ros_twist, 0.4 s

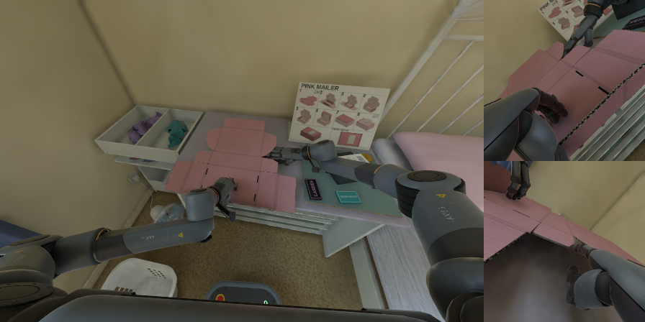R 656 -154 754, 10 29 -95, 31 90 31, 49, tips 28 82 93, 33 142 96, 6 153 101, -22 144 97. L 446 73 789, 13 -4 -99, -95 28 -13, 75, tips 17 -1 124, 28 -92 125, 6 -92 124, -17 -92 121. Base. Head 3 48. Camera 129 4 1363, 67 3 -74, 5 -100 0

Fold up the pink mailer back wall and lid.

right_twist: {linear: {x: 0.000, y: 0.000, z: 0.000}, angular: {x: 0.00, y: 0.00, z: 0.00}}
right_gripper: {position: 0.050}
right_thumb: {thumb_x: 0.000, thumb_y: 0.000, thumb_z: 0.000}
right_index: {index_x: 0.000, index_y: 0.000, index_z: 0.000}
right_middle: {middle_x: 0.000, middle_y: 0.000, middle_z: 0.000}
right_ring: {ring_x: 0.000, ring_y: 0.000, ring_z: 0.000}
left_twist: {linear: {x: 0.001, y: -0.001, z: -0.016}, angular: {x: 0.00, y: 0.00, z: 0.00}}
left_gripper: {position: 0.075}
left_thumb: {thumb_x: 0.000, thumb_y: 0.000, thumb_z: 0.000}
left_index: {index_x: 0.000, index_y: 0.000, index_z: 0.000}
left_middle: {middle_x: 0.000, middle_y: 0.000, middle_z: 0.000}
left_ring: {ring_x: 0.000, ring_y: 0.000, ring_z: 0.000}
cmd_vel: {linear: {x: 0.000, y: 0.000}, angular: {z: 0.000}}
head: {pan: 0.00, tilt: 0.00}
